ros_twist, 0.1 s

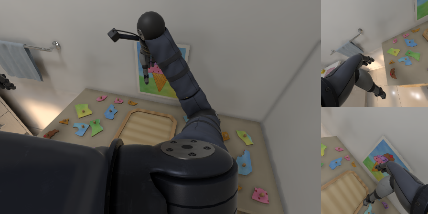R 548 -182 329, 0 0 -100, 100 0 0, 96, tips 15 -12 123, 21 106 124, 4 106 125, -13 107 122, -28 104 102. L 445 299 306, 0 0 -100, -100 0 0, 96, tips 15 12 123, 21 -106 124, 4 -106 125, -13 -107 122, -28 -104 102. Base. Camera 3 -181 656, 73 -8 -68, -8 -100 4

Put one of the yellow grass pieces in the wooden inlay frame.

right_twist: {linear: {x: 0.000, y: 0.000, z: 0.000}, angular: {x: 0.00, y: 0.00, z: 0.00}}
right_gripper: {position: 0.096}
right_thumb: {thumb_x: 0.000, thumb_y: 0.000, thumb_z: 0.000}
right_index: {index_x: 0.000, index_y: 0.000, index_z: 0.000}
right_middle: {middle_x: 0.000, middle_y: 0.000, middle_z: 0.000}
right_ring: {ring_x: 0.000, ring_y: 0.000, ring_z: 0.000}
right_little: {little_x: 0.000, little_y: 0.000, little_z: 0.000}
left_twist: {linear: {x: 0.000, y: 0.000, z: 0.000}, angular: {x: 0.00, y: 0.00, z: 0.00}}
left_gripper: {position: 0.096}
left_thumb: {thumb_x: 0.000, thumb_y: 0.000, thumb_z: 0.000}
left_index: {index_x: 0.000, index_y: 0.000, index_z: 0.000}
left_middle: {middle_x: 0.000, middle_y: 0.000, middle_z: 0.000}
left_ring: {ring_x: 0.000, ring_y: 0.000, ring_z: 0.000}
left_little: {little_x: 0.000, little_y: 0.000, little_z: 0.000}
cmd_vel: {linear: {x: 0.000, y: 0.000}, angular: {z: -0.52}}
